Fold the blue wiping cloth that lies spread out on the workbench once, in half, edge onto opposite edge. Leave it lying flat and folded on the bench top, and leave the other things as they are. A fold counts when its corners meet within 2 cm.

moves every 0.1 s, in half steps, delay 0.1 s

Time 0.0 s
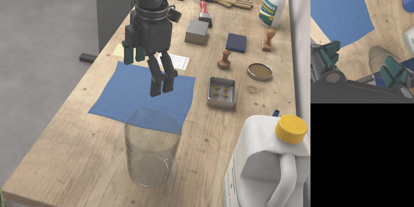C542 R505617400500600501550500413112e393519421

hold
R507500513500498500500
R519500532500492500500
R532502558500488500500
R544504575500484500500
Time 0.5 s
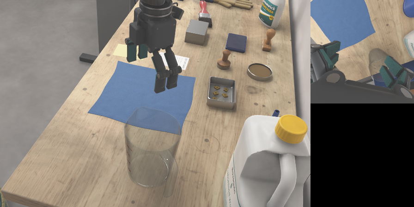C542 R509617407500600501554500416112e395521422

R549506584500480500500
R552510588500480500494e539534529
R552514588500480500500e540540533
R549518586500480500484e541542529
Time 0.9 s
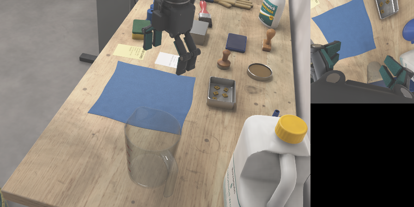C542 R518618423500600500564500424107e402527427

R549522584501478498500e541542524
R548528583501478498486
R546536581500478500500
R545546577500476500485
